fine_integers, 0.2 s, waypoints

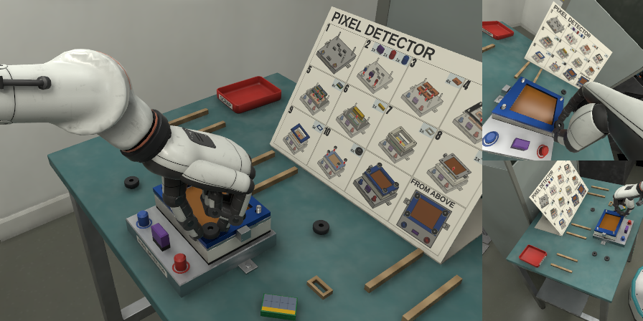R 457 -124 95, -1 -1 -100, 89 -45 -1, 9, tips 23 45 177, 22 86 178, 10 64 89, -14 60 80, -31 59 73. Base. Camera 68 -517 611, 61 52 -59, 64 -77 -2
45676,-12448,9453,-26767,-16432,218,899,2293,4474,17659,2195,8589,17828,963,6416,8864,-1419,6047,7969,-3148,5899,7255,0,0,0

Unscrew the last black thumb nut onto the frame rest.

45616,-12599,9433,-25154,-18814,90,0,2235,6223,17165,2455,6772,17234,955,6419,8855,-1478,6013,7968,-3101,5900,7265,5,-13,-2
